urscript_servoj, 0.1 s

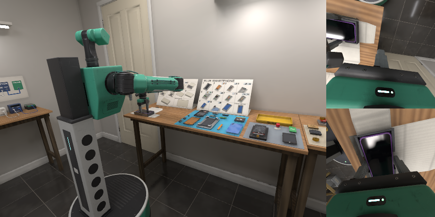R joints 82 18 -97 106 -100 83 -1, 483 12 28, 0 0 -100, 100 -1 0, 78. L joints 104 46 -109 118 94 -78 70, 502 190 122, 0 0 -100, 1 100 0, 0. Torso joints 584. Base. Camera -536 -947 449, 77 57 -28, 57 -82 -7
servoj([1.4278, 0.3143, -1.6933, 1.8451, -1.7482, 1.4493, -0.0109]) # right
rq_move(75) # right
servoj([1.8161, 0.7971, -1.8995, 2.0591, 1.6491, -1.3571, 1.2196]) # left
rq_move(255) # left
set_torso([0.584])
set_base([0.000, 0.000, 0.0000])

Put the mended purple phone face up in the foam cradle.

servoj([1.4348, 0.3140, -1.6875, 1.8489, -1.7409, 1.4562, -0.0083]) # right
rq_move(49) # right
rq_move(254) # left
